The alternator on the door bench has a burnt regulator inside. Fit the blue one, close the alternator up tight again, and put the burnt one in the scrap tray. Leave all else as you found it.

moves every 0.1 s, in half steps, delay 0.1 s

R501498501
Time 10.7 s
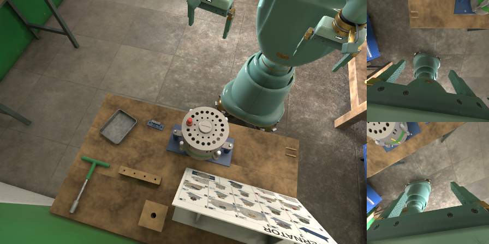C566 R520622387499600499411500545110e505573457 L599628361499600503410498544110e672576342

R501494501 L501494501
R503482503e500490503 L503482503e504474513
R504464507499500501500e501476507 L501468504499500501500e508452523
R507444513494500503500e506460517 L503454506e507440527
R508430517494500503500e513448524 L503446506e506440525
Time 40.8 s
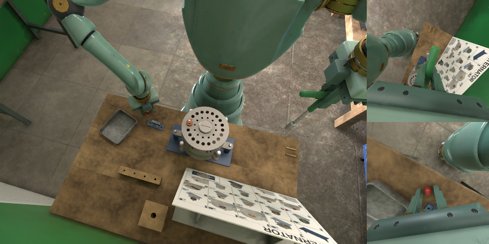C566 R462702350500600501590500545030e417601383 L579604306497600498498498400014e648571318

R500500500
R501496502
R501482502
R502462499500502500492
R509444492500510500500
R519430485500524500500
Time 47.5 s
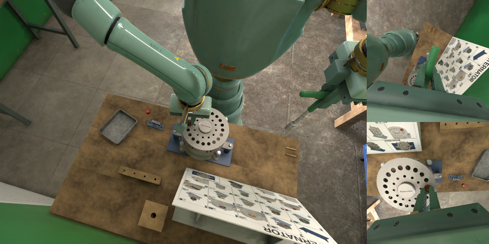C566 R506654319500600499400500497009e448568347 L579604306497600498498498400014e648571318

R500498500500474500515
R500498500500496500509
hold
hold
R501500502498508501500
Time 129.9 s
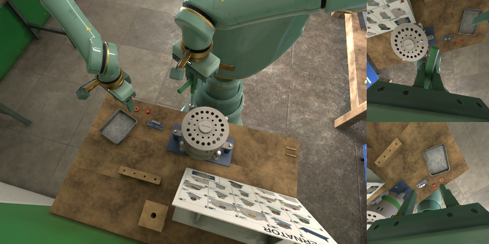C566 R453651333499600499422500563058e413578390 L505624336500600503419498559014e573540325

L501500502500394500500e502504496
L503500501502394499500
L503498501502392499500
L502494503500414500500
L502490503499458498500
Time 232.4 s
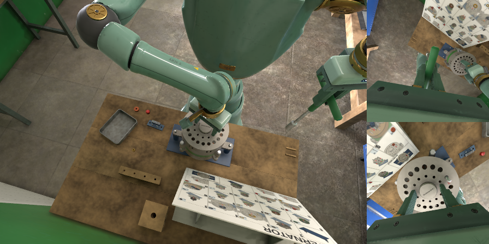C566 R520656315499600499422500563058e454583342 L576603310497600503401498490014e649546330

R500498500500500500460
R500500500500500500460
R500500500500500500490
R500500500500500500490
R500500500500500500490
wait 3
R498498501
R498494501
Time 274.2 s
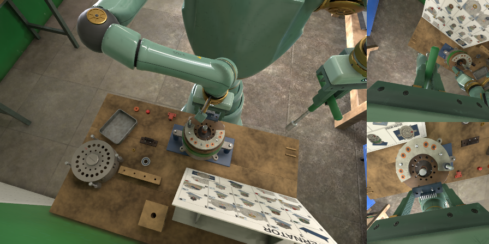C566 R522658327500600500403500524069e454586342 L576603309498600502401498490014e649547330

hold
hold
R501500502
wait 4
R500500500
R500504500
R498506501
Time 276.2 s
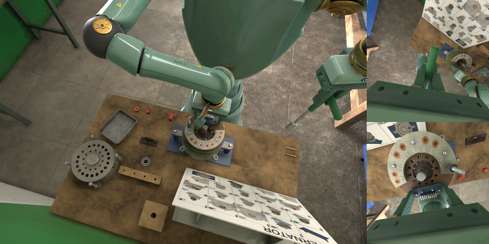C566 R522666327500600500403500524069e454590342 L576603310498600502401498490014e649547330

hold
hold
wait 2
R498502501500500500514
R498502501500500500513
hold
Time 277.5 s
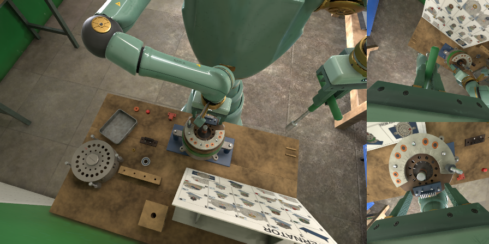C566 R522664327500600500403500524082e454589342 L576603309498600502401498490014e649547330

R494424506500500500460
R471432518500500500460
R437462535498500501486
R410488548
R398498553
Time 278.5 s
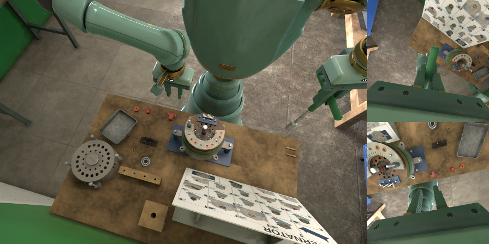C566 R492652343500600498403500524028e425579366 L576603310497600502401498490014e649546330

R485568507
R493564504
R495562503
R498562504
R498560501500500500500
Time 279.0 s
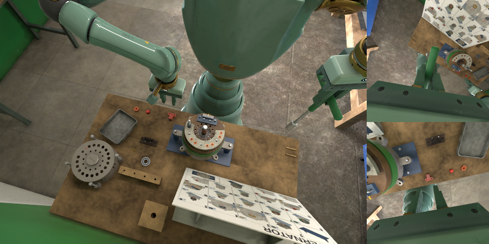C566 R487669345499600499403500524028e424589367 L576603310498600502401498490014e649546330

R500558500
R500558500
R501556502
R501552502
R500542500
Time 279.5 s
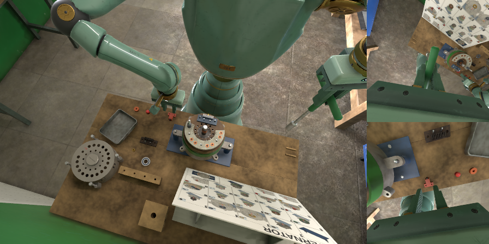C566 R487685345499600499403499524028e426598366 L576603310498600502401498490014e649546330

R500530500
R501514502
R499504503
hold
hold
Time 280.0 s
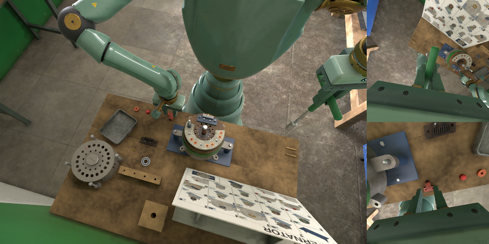C566 R487691345499600499403500524028e428602365 L576603310498600502401498490014e649546330

R500500500
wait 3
R500508500
R500518500
R498526501
R498528501
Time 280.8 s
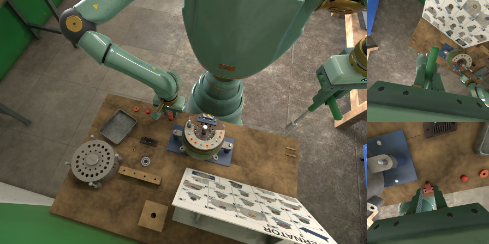C566 R487694345499600499403500524028e428604365 L576603310498600502401498490014e649546330

R498526501
R501524502
R501516502
R501510502
hold
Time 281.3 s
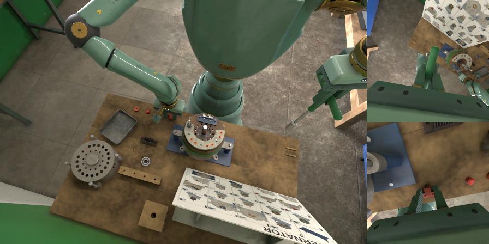C566 R487700345499600499403500524028e429608365 L576603310498600502401498490014e649546330

hold
hold
R498500501500498500472
hold
R500498500500500500500
R500498500
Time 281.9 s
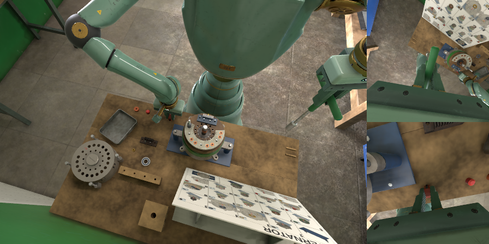C566 R487701345499600499403500523013e429608365 L576603310498600502401498490014e649546330

hold
hold
R501488502
R501474502
R502444499
R502420499
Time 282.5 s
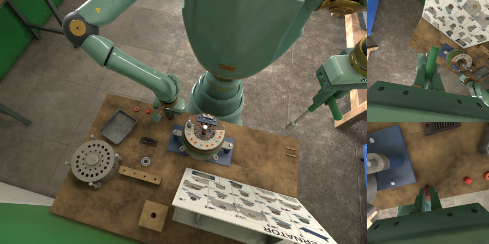C566 R487697345499600499403500524013e429606365 L576603310498600502401498490014e649546330

R503402498
R504396500
R506394498e489444505
R508400497
R514404491
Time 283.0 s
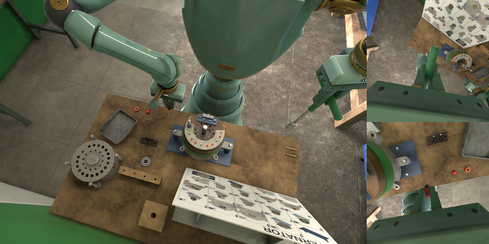C566 R488671344500600498403500524013e425592366 L576603310498600502401498490014e649546330

R519412488
R528426480
R538438474
R550452463
R560466457
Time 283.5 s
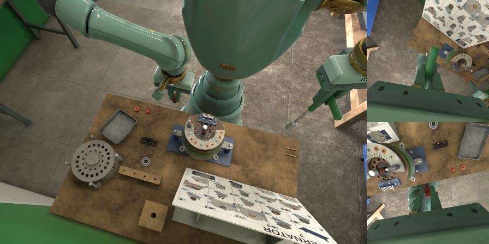C566 R495652339499600499403499524013e427580362 L576603310498600502401498490014e649546330

R571482451
R577494446
R581502444
R577506446
R558514461
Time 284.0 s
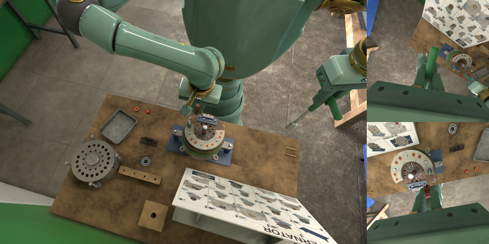C566 R514649326499600500403499524013e445579347 L576603310498600502401498490014e649546330

R534524479
R514524491
R503518498
hold
hold
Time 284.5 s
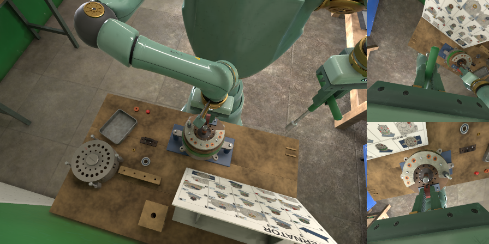C566 R521654321499600499403500524013e453582342 L576603310498600502401498490014e649546330

hold
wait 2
R500508500504500500500
R500518500510500496500
R502522499511500495500
R502520499510500496500
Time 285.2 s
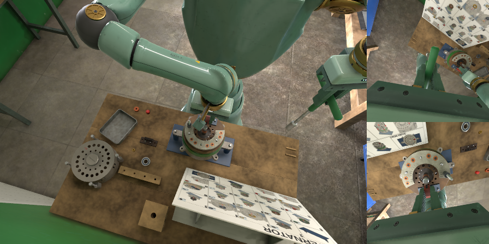C566 R521656321500600502403500524013e454584342 L576603310498600502401498490014e649546330

R500514500506500498500
R500504500
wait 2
R498500501
hold
R498502501
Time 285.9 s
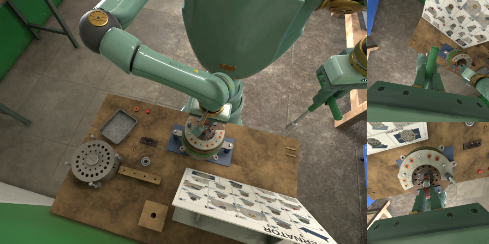C566 R521658321502600507403500524013e454586342 L576603310498600502401498490014e649546330

R498504501
R497504502
R498506501
R499508503
R501510502498500501500
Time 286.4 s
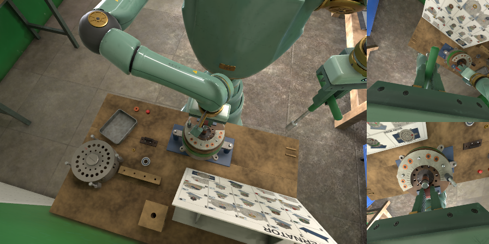C566 R520660321502600507403500524013e454587342 L576603310498600502401498490014e649546330

R500508500496500500500
R500508500492500503500
R500508500492500503500
R500508500492500503500
R498506501494500502500
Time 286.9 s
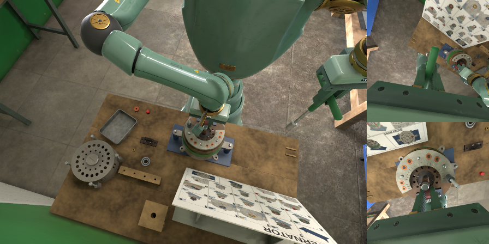C566 R521662321500600502403500524013e454588342 L576603310498600502401498490014e649546330

R498504501496500500500
hold
hold
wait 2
R498502501
R498500501498500501515
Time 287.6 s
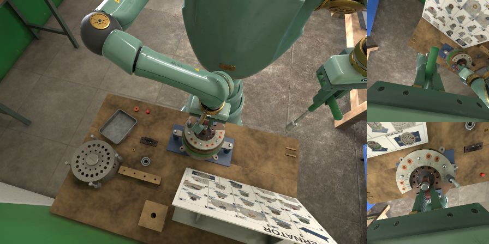C566 R521663321500600500403500524013e454588342 L576603310498600502401498490014e649546330

hold
hold
hold
R501496502
R501488502
R501476502
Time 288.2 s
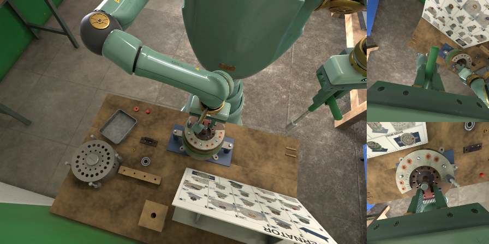C566 R520662321499600499403500524028e454588342 L576603310498600502401498490014e649546330

R498452501
R493432500500500500519
R476432492e474464514
R455448481
R429470469
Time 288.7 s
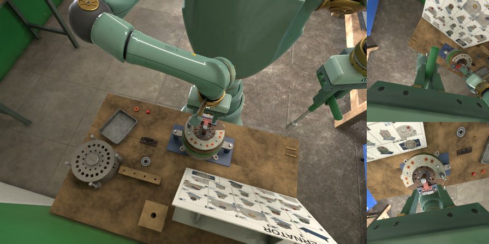C566 R517649320500600499403500524047e451580343 L576603310497600502401498490014e649546330

R414488465
R410506462
R415522464
R420542468
R426556473
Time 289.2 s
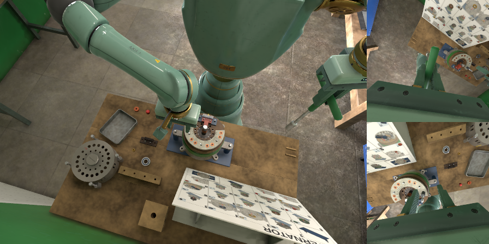C566 R496649311500600499403500524047e439578351 L576603310497600502401498490014e649546330

R432568475
R436576474
R443586477
R445594480
R447596479
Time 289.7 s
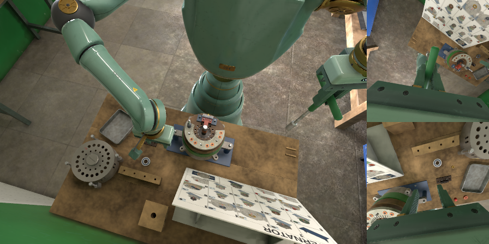C566 R479669304500600500403500524047e435588355 L576603310498600502401498490014e649546330

R447596479
R454590480
R459582481
R470560483
R482536490
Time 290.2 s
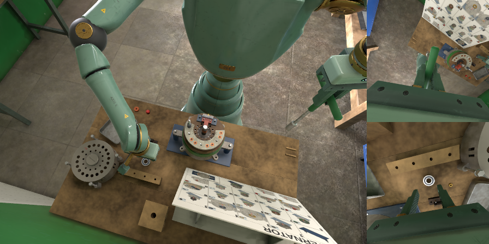C566 R466693299500600500403500524047e438602354 L576603310498600502401498490014e649546330

R492514495
hold
hold
hold
hold
R503510498
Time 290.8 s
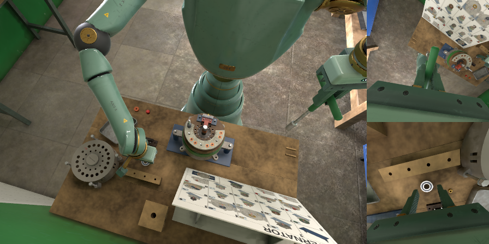C566 R464696298499600499403500524047e439605354 L576603310498600502401498490014e649546330

R505520497
R507526496
R505524497500502500500
R502520499
R500514500
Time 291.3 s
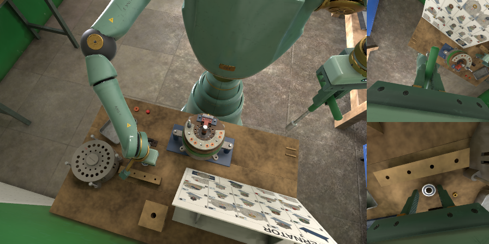C566 R466701297500600500403500524047e442609353 L576603309498600502401498490014e649546330

hold
hold
R499500503500500500479
hold
hold
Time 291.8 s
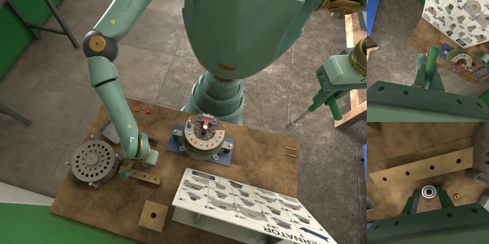C566 R466703297500600499403500525034e443610353 L576603310498600502401498490014e649546330

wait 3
R500488500
R501474502
R509446504
R519422507
R534408512
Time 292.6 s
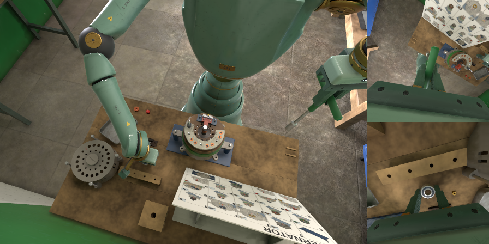C566 R466697297500600499403500525034e441606353 L576603309498600502401498490014e649546330

R546406516
R551404517
R554404518
R554404518
R554406518
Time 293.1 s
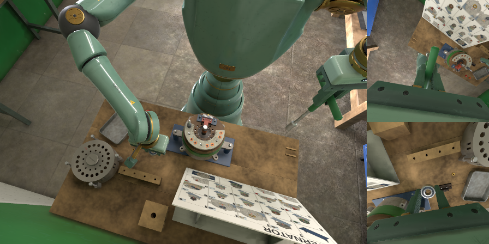C566 R477673301499600499403500524034e436591353 L576603309498600502401498490014e649546330

R557414516
R562422515
R567434519e523472483
R572446523
R578460526
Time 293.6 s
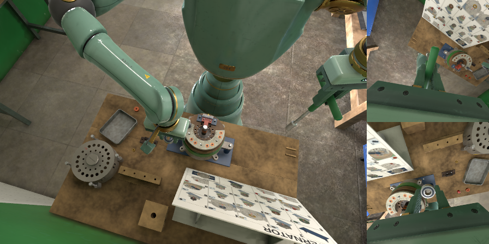C566 R492652305499600499403500525034e439580351 L576603309498600502401498490014e649546330

R584468527500498500500
R585478529
R579488528
R562494523
R537498514
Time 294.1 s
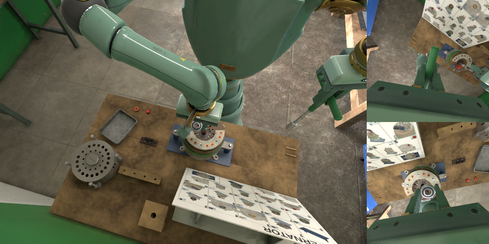C566 R513645312499600499403499524034e450576344 L576603310498600502401498490014e649546330

R517500508
hold
hold
R500498500
hold
hold
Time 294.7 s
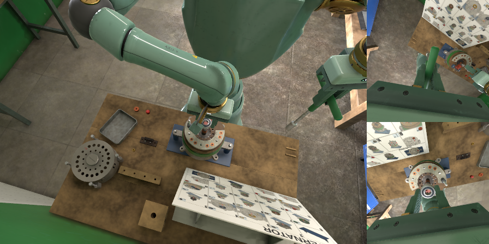C566 R518645314499600499403500524034e453577342 L576603310498600502401498490014e649546330

hold
R500506504
R502516506
R504526507
R505530508
R505530508
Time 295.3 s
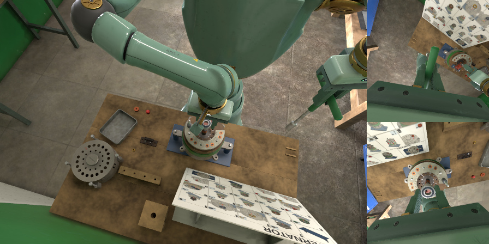C566 R519649315499600499403499524034e454579342 L576603310498600502401498490014e649546330

R502526506
R499518503
R498510501
hold
hold
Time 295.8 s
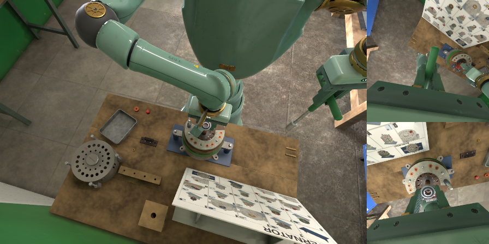C566 R519654316499600499403500524034e454582342 L576603310498600502401498490014e649546330

R501500502
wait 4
R500502500
R500506500
R501508502
R501508502
R500508500
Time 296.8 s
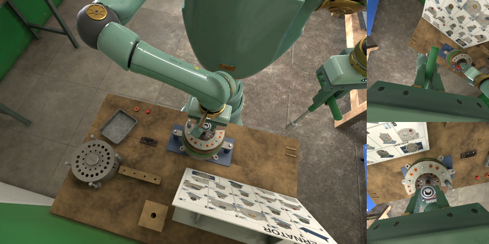C566 R519656316499600499403500524034e454583342 L576603309498600502401498490014e649546330

R500508500
R498510501
R498510501
R498508501
R500508500
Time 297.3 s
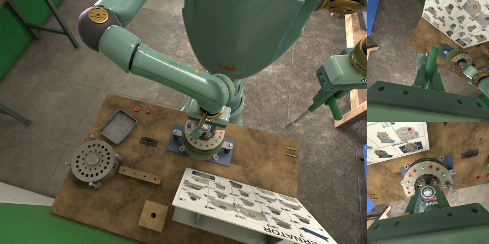C566 R519658316499600499403500524034e454585341 L576603310498600502401498490014e649546330

R500510500
R500512500
R502514499
R500500500
hold
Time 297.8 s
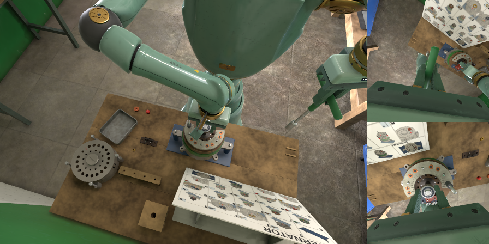C566 R519658316499600499403499524034e455585341 L576603310498600502401498490014e649546330

hold
hold
hold
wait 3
R500498500
R500496500
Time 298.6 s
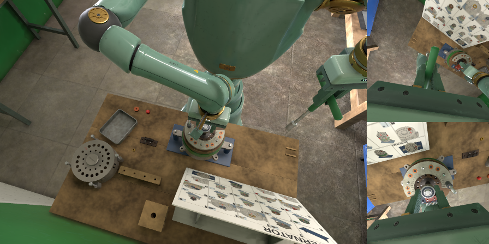C566 R519658316499600499403500524034e455585341 L576603310498600502401498490014e649546330

hold
hold
hold
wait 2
R500492500
R500488500
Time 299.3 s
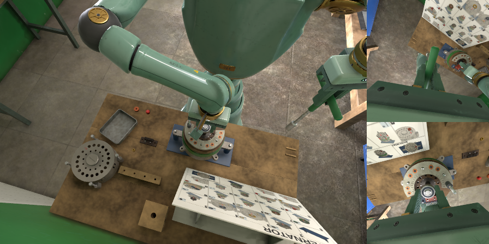C566 R519658316499600499403500524034e455585341 L576603309498600502401498490014e649546330

R500486500
hold
hold
hold
hold
